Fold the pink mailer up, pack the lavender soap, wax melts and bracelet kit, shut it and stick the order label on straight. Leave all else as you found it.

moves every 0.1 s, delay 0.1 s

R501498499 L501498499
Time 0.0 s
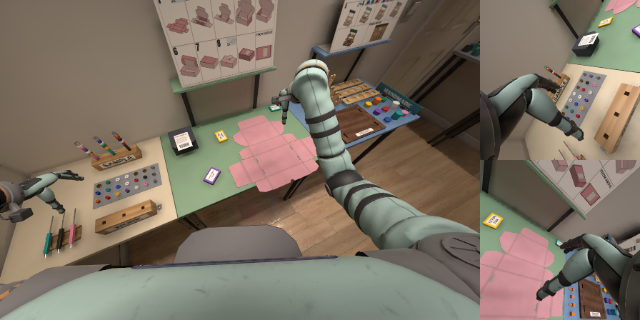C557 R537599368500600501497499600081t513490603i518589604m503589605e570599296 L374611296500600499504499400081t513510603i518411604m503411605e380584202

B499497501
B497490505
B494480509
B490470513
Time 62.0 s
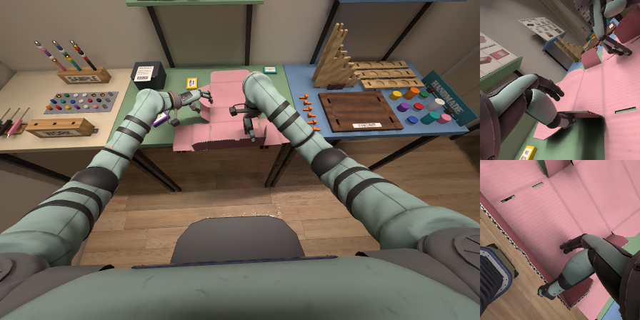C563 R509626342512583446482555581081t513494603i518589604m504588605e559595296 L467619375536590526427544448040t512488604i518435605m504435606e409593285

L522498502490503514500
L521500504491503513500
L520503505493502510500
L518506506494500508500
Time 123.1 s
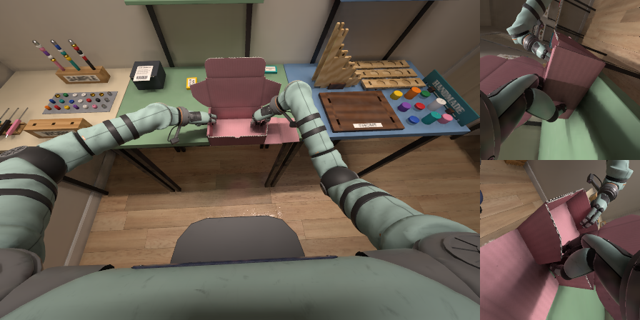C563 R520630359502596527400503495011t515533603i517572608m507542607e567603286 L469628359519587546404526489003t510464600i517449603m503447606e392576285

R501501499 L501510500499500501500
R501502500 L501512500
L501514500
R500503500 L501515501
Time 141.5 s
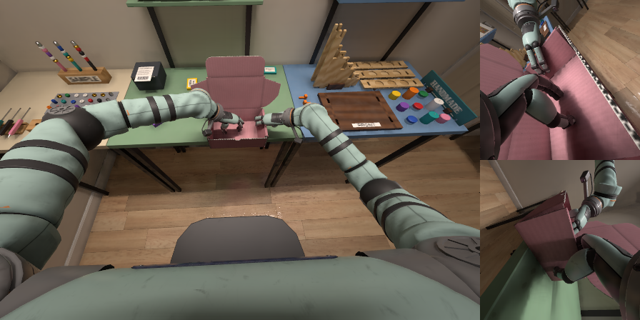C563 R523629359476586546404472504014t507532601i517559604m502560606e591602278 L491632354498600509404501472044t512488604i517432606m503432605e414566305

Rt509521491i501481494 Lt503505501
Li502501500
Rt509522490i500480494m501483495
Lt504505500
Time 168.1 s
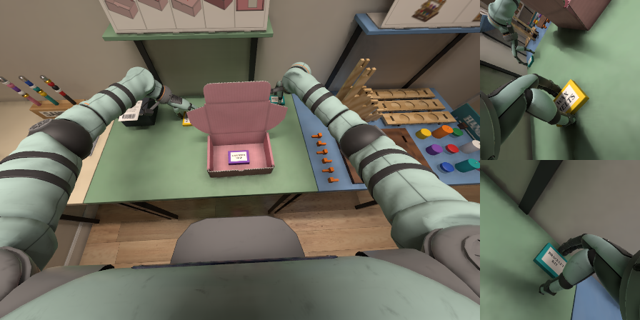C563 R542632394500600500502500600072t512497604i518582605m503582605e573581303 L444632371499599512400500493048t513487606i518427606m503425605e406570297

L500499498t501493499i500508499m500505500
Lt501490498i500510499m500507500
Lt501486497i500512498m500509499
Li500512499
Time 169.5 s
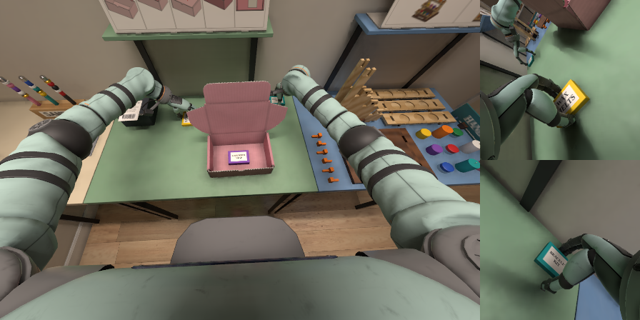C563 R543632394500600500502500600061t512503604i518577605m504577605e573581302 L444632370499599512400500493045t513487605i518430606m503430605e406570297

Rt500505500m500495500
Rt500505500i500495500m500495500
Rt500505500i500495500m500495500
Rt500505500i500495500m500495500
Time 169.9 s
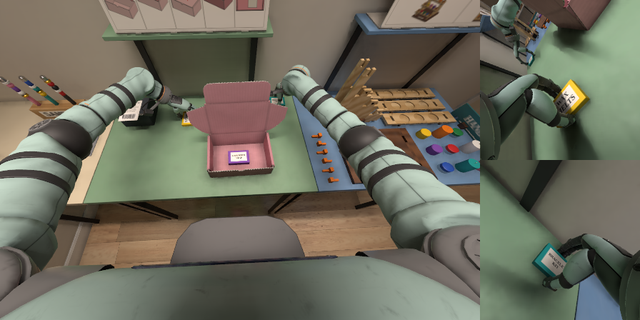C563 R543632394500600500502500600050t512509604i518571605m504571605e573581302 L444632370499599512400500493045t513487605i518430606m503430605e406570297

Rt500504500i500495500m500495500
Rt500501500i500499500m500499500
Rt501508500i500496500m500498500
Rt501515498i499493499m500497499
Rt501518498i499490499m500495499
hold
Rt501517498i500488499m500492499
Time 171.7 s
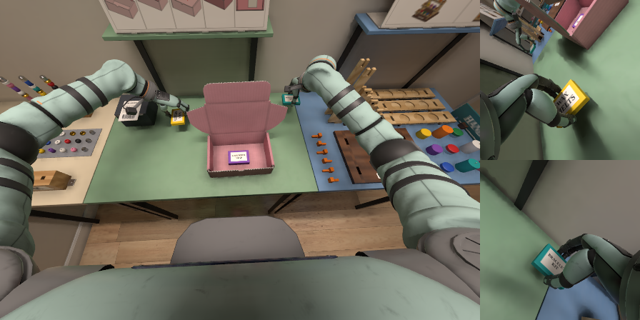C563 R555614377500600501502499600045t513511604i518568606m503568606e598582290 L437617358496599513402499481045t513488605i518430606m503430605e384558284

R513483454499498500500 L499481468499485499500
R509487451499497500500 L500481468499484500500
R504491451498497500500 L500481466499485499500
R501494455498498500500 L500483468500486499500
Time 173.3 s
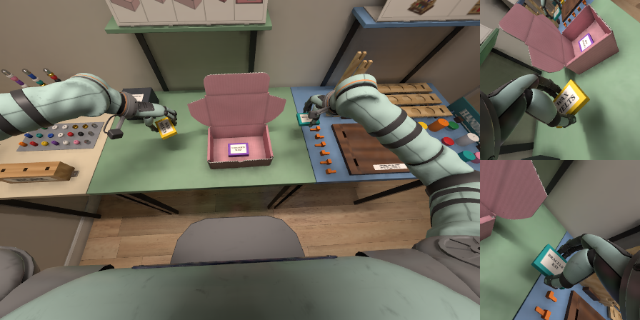C563 R559606347500600501496499600045t512511604i518568606m503569605e614580276 L437605338493599511414500449045t513488605i518430606m504430605e372544270

hold
hold
hold
hold
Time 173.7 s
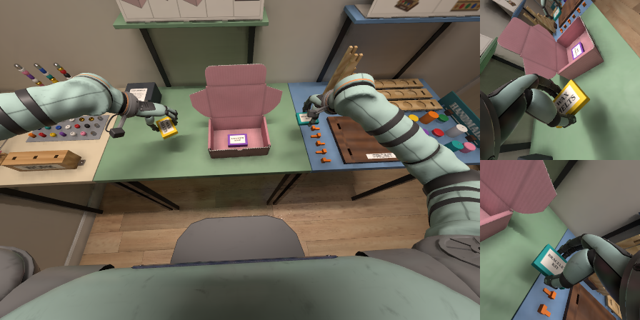C563 R559608347500600500496500600045t512511604i518568606m503569605e613580274 L437606338494599510414499449045t513488605i518430606m504430605e372545268

hold
hold
hold
hold
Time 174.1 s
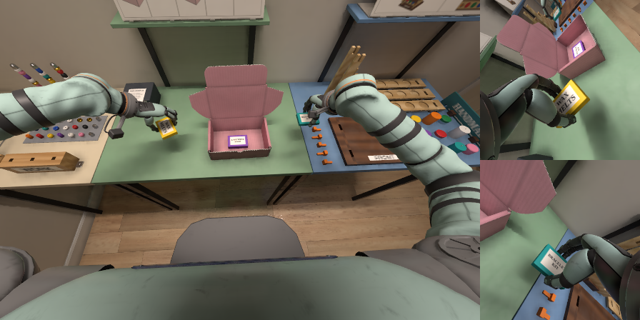C563 R559607348500600501496499600045t512511604i518568606m503569605e614580275 L437605338493599511414500449045t513488605i518430606m504430605e372545270

hold
hold
R496497495 L515498495500491500500
R493496491 L530498493500483500500
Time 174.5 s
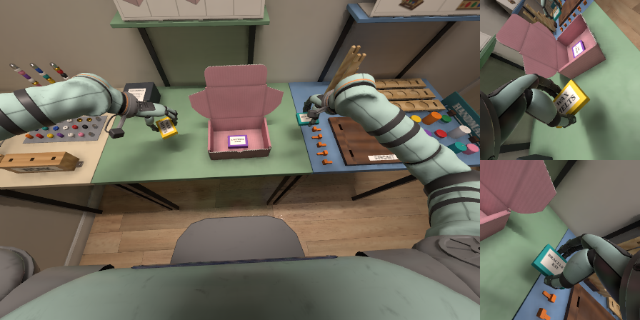C563 R558607347500600500496500600045t512511604i518568606m503569605e614580274 L439606337493599509417499445045t513488605i518430606m504430605e373545270

R492496491500499500500 L537496494500480500500
R492497493 L537495495500480500500
R491498493 L537496496500480500500
R491498492 L537497497500479500500
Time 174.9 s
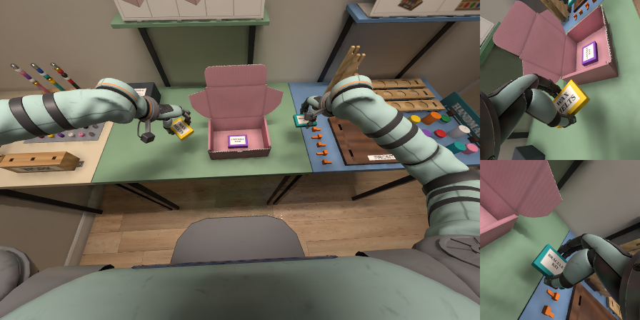C563 R555606344500600500495500600045t512511604i518568606m503569605e613580276 L453605335490599507434499425045t513488605i518430606m504430605e379549281

R491497492500499500500 L537498498501479500500
R492497492 L538498499501480499500
R495498494 L539498499500480499500
L539499500500479500500
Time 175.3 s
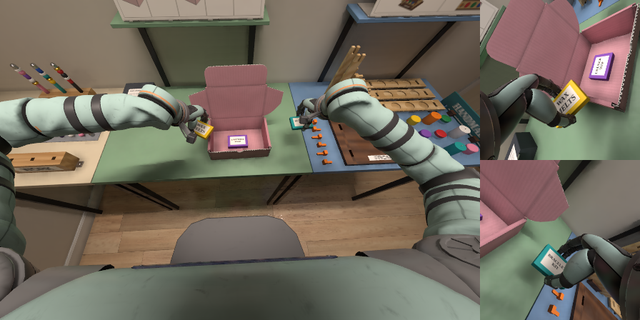C563 R551606341500600500494500600045t512511604i518568606m503569605e612581276 L469605335489599504460499408045t513488605i518430606m504430605e395554295

L540500500500479500500
L541500501500480500500
L540504502500481500500
L538511504501482500500
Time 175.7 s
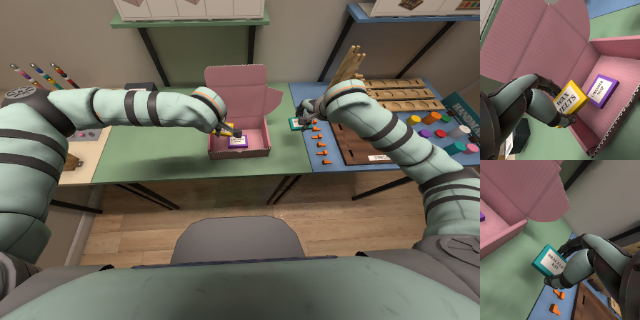C563 R551606341500600500494500600045t512511604i518568606m503569605e612581276 L489606336488599499494499400045t513488605i518430606m504430605e418556306

Rt502517497m500494499 L528521505501488500500
L516530506500495500500
L506531506500498499500
L500527504
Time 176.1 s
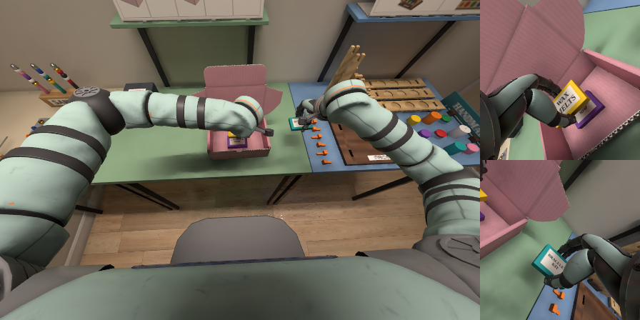C563 R551606341500600500494500600045t512511604i518568606m503569605e611581276 L498616338487599498506499400045t513488605i518430606m504430605e431563307

L498521501
L498516500
R500498499 L498508499
hold
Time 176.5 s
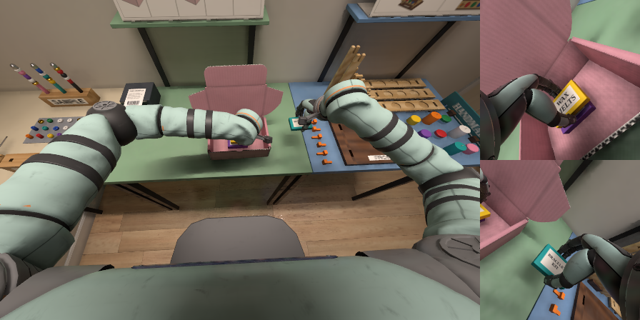C563 R551606341500600500494500600045t512511604i518568606m503569605e612581276 L498626339488599498506499400045t513488605i518430606m504430605e432567306

hold
hold
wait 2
R498498499 L498498500
hold
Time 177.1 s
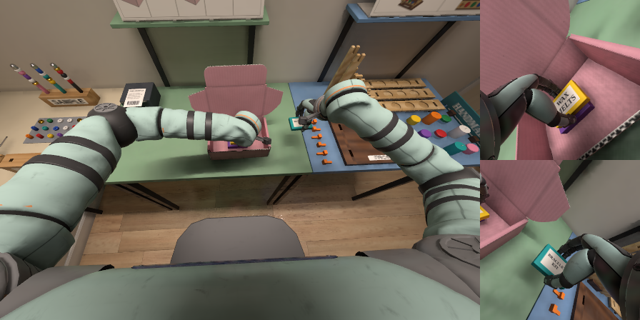C563 R551606341500600500494500600045t512511604i518568606m503569605e612581276 L498626339488599499506499400045t513488605i518430606m504430605e431567306

R498498499
hold
hold
L499499498t500488498i500508499m500505499
L499497498t500496500i500503500m500502500
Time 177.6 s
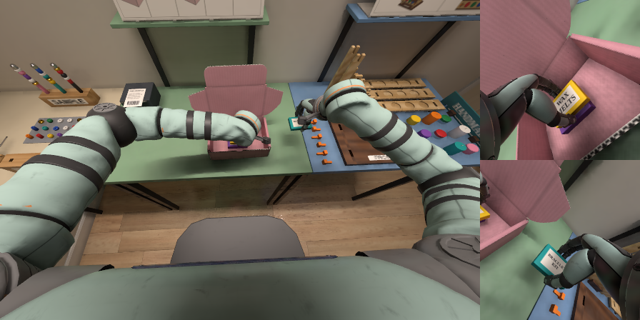C563 R551606341500600500494500600045t512511604i518568606m503569605e611581277 L498626339488599498506499400045t513488605i518431605m504430605e431567306

L499485498t500501500i500499500m500499500
L498471497t500501500i500498500m500498500
L497459492500500499500t500501500i500498500m500498500
R495498498 L492452489500500497500t500502500i500497500m500497500
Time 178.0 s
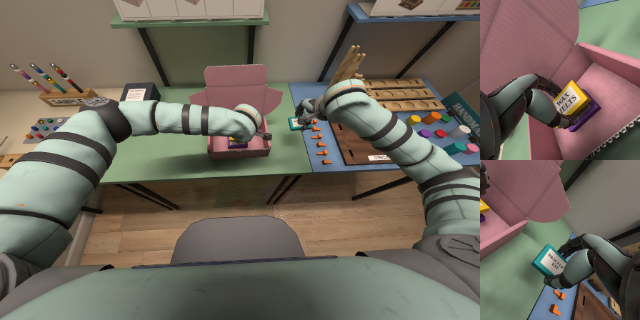C563 R551606341500600500494500600045t512511604i518568606m503569605e611581277 L497615338489599499506499400049t513490605i518429605m504428605e429562307

R476498498 L474460489501499490500t500507500i500495500m500495500
R456498497 L456474491502498483500i500496500m500496500
R447497495 L446484493502497479500i500498500m500498501
R446496493 L444489494501497478500
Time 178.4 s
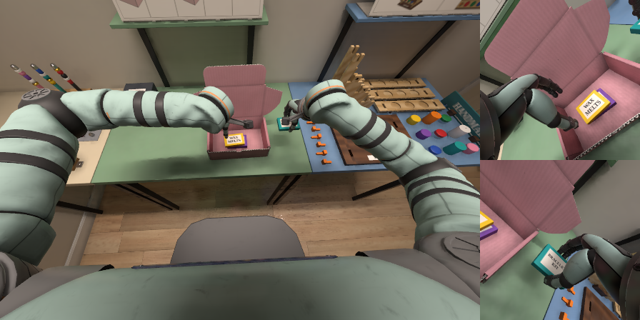C563 R532605340500600500494500600045t512511604i518568606m503569605e601584286 L479602334516599502509500400060t513497605i518424606m504424605e404558300

R448496493 L445490494501497478500e429499447
R450497495 L445490495502497477500e435492438
R450498495 L447490500503497477500
R451501496 L452489507504496477500
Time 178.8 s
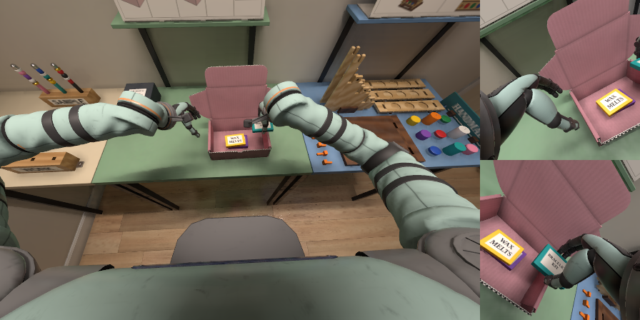C563 R510605339501600500494500600045t512511604i518568606m503569605e582586297 L457598334548587506514499401060t513497605i518424606m504424606e376556275

R460514500 L466487523504495477500
R470527503 L481487538504494477500
R484531504 L492487547505492479500
R494529504 L498487546505492482500
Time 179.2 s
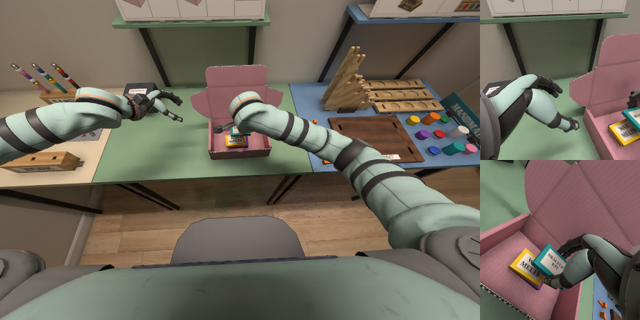C563 R498617340501600500495500600045t512511604i518568606m503569605e570590298 L451592352573567517523499403060t513497605i518424606m504424606e373556267

R500522502 L500491527503495489500
R501516499 L500496508
R501508497
R501501498
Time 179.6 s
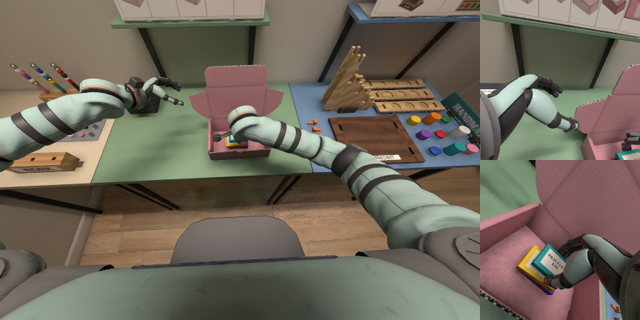C563 R498623340501600500494500600045t512511604i518568606m503569605e570592296 L450590356576561520526499403060t513497605i518424606m504424606e374559269

hold
hold
hold
hold
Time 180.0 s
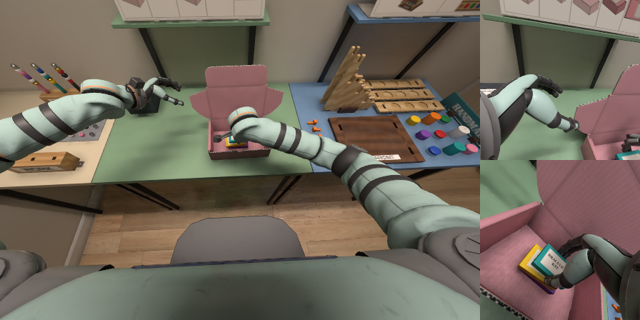C563 R498623340500600500494500600045t512511604i518568606m503569605e570592296 L450591356576561520526499403060t513497605i518424606m504424606e374560269

R502498499 L502498499
R503498499 L503498499
hold
hold
hold
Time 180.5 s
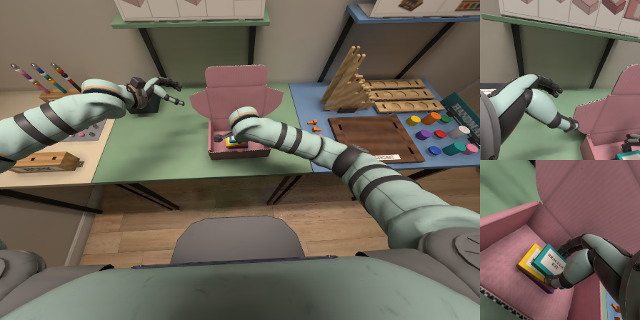C563 R498623340500600500494500600045t512511604i518568606m503569605e571592296 L451591357576561520526499403060t513497605i518424606m504424606e374560270

R501499499t500511499i500493499m500496500 Lt500498500i500503500m500503500
R501498499t500502500i500499500m500499500
R501488498t500499500i500501500m500501500 Lt500500499i500499500m500500499
R501476497t500499500i500501500m500502500 Lt500497500i500502500m500501500
R505465494500500501500t500498500i500502500m500502500 Lt500500499i500501500
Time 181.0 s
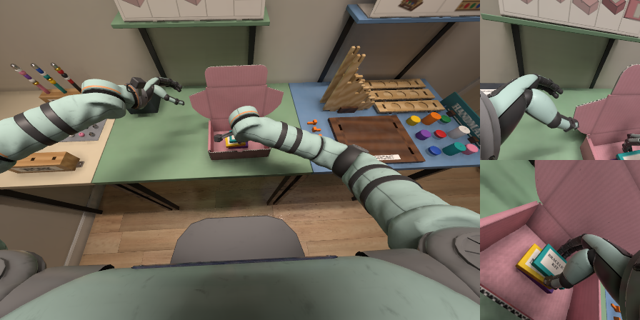C563 R498620340500600500494500600048t512509604i518570606m503570605e571591297 L451591357576561520526499403057t513496605i518426606m504426605e374560270

R511459492500501504500t500498500i500503500m500503500 Lt500497500m500502500
R527465494500501509500t500493500i500506500m500506500 Lt500490500i500505500m500504500
R542476497500502513500t500495500i500505500m500504500 Lt499500500i500500499m499500500
R549485499499503516500i500503500 Lt500502500i500499500m500499500
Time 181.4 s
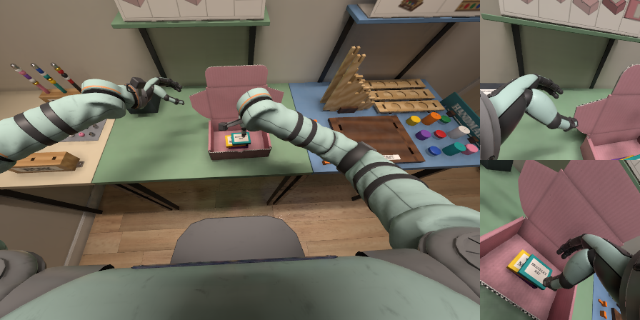C563 R506605338490600501495499600057t512505604i518574606m503574605e582590294 L451591357576561520526499403049t513490605i518429606m504429605e375560270

R551490500499502517500
R551492500499502517500
R551493499499503517500 Lt500501500
R551493501500503517500
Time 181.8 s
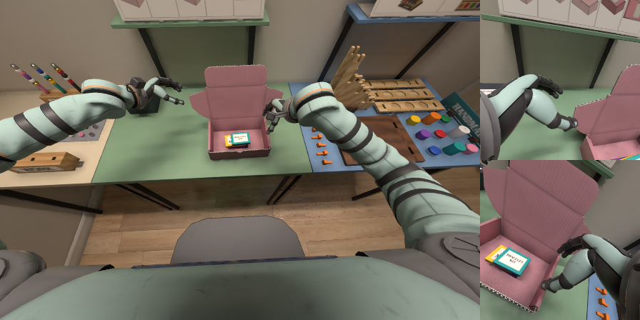C563 R530601338462592500500500600060t512503604i518576606m503575605e604590277 L451591357576561520526499403054t513494604i518427606m504427605e374560270

R550491507500503518500
R538488520501504520500
R522487533501506521500 L502499499
R506488543501507520500e482514513 L507503500
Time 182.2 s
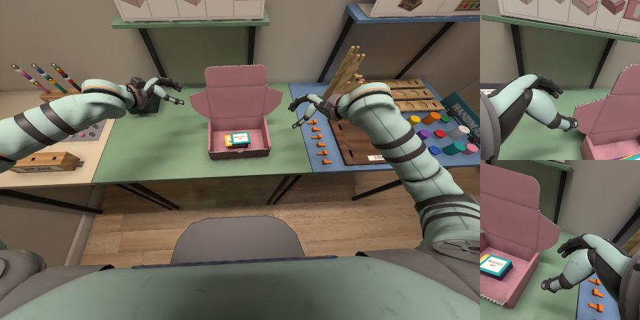C563 R544596345440580503505499600060t512503604i518576606m503575605e612590266 L451590357576562520526500403055t513494604i518427606m504427605e374560270

R494490546501507517500e473515523 L513506501500501500500
R484496535501505513500 L516506501500502500500
R477501520501503509500 L517506499
R474506507501501504500 L517507497500501500500
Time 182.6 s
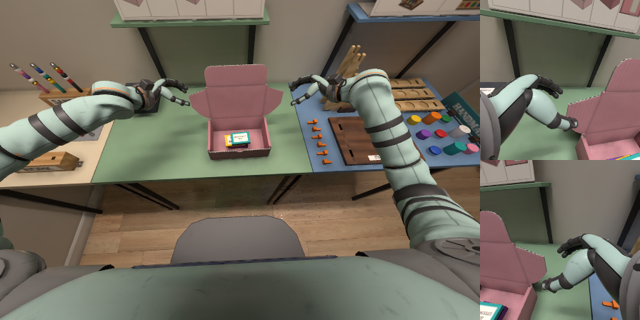C563 R541593361423564509513501599060t512503604i518576606m503575605e602595273 L457593357576562519524499403055t513494604i518427606m504427605e378565273

R474509499501499501500 L516506498
R484506498 L510503499
R495501499
hold
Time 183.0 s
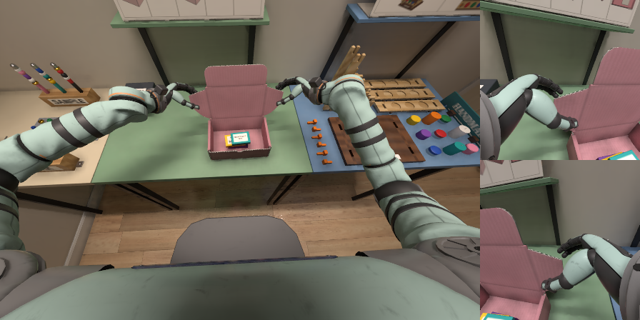C563 R532596362422562509512500599060t512503604i518576606m503575605e598598275 L462596357577562518524499403055t513494604i518427606m504427605e380568275

hold
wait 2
R499499499 L499499499
hold
hold
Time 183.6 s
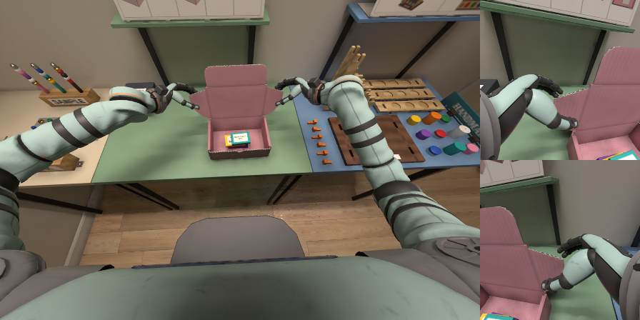C563 R532596362422562509512500599060t512503604i518576606m503575605e597598275 L462596357577562518524499403055t513494604i518427606m504427605e380568275

hold
Rt501505500i500496500m500495500 Lt500495500i500504500m500505500
R499498498 Le500496502
Rt500505500i500496500m500495500 L499499500t500495500i500504500m500505500
R500499498t500505500i500496500m500495500 L499498500t500495500i500505500m500505500
Rt500505500i500496500m500495500 Lt500496500i500505500m500505500
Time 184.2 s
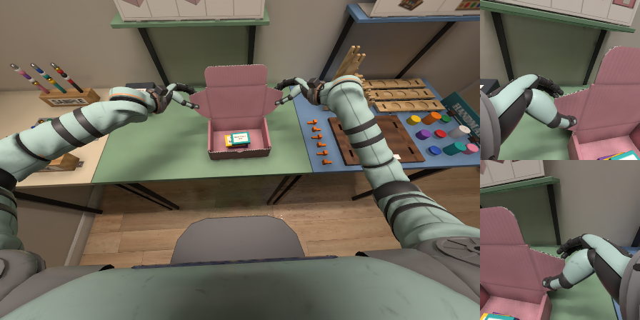C563 R532596362422562509512500599049t513508604i518571606m503570605e597598275 L461596357577562518524499403044t513489605i518432606m504433605e380567275

Ri500496500m500495500 Lt500496500i500505500m500505500
Rt500504500i500495500m500495500 Lt500496500i500505500m500505500
Rt500504500i500495500m500495500 Lt500496500i500506500m500505500
Rt500504500i500495500m500495500 Lt500496500i500506500m500505500
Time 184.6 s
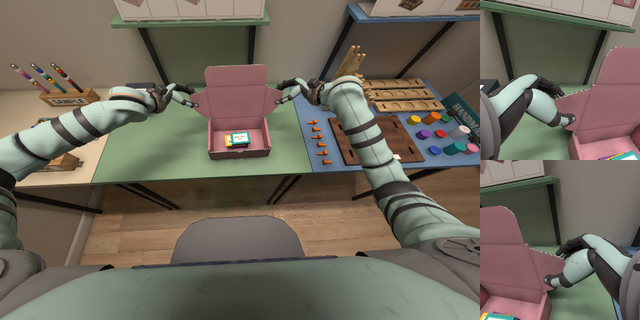C563 R532596362422562509512500599040t513513604i518566606m503564605e597598275 L461596357577562518524499403034t513485605i518437606m504438605e380567275

Rt500504500i500494500m500495500 Lt500496500i500506500m500505500
Rt500504500i500494500m500495500 Lt500496500i500506500m500505500
Rt500504500i500494500m500495500 Lt500496500i500506500m500505500
Rt500504500i500494500m500495500 Lt500495500i500506500m500505500
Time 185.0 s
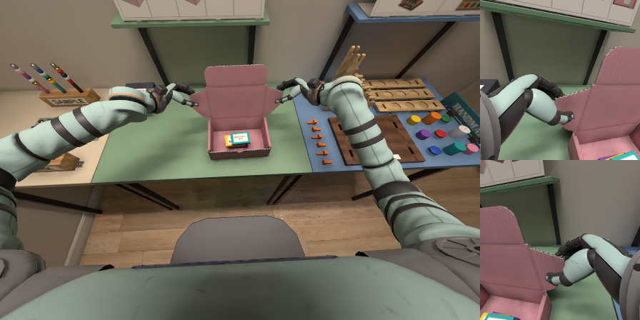C563 R532596362422562509512500599028t513518604i518559606m503557605e597598275 L461596357577562518524499403022t513480605i518446606m504445605e380567275

Rt500504500i500494500m500495500 Lt500495500i500506500m500505500
Rt500504500i500494500m500494500 Lt499495500i500506500m500506500
Rt500505500i500494500m500494500 Lt499495500i500507500m500506500
Rt500505500i500494500m500494500 Lt500495500i500507500m500506500
